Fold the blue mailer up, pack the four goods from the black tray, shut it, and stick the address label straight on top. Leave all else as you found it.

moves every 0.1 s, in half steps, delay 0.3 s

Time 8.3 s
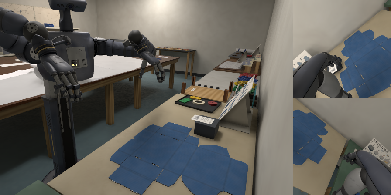C520 R436554404500600500585500448096t515488623i521606624m504606625r487607622l472604602e339480417 L509558486500600500415500552096t515512623i521394624m504394625r487393622l472396602e509535573

E519509
E542521
E558529
E554527
hold
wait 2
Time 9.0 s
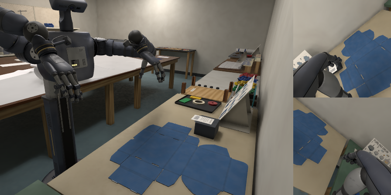C520 R437554404500600500585500448096t515488623i521606624m504606625r487607622l472604602e339480417 L509558486500600500414500552096t515512623i521394624m504394625r487393622l472396602e509535573

hold
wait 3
Lt503498501i500498499
Lt530479502i501490496m500493499r500498499
Lt555449491i503474485m500482496r499488496l498497498
Lt554423471i505467477m500469489r497480491l494491493
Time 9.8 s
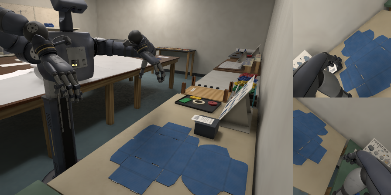C520 R437554404500600500585500448096t515488623i521606624m504606625r487607622l472604602e339480417 L509558486500600500414500552096t515512623i521394624m504394625r487393622l472396602e509535573

Lt518413454i505473478m500469485r496469480l490483485
Lt488435462i503483483m500478486r496476483l491484485
Lt480465479i501493492m500488490r498487489l494490489
Lt486486491m501493493r499495494
Lt491494497m501495495l498497496
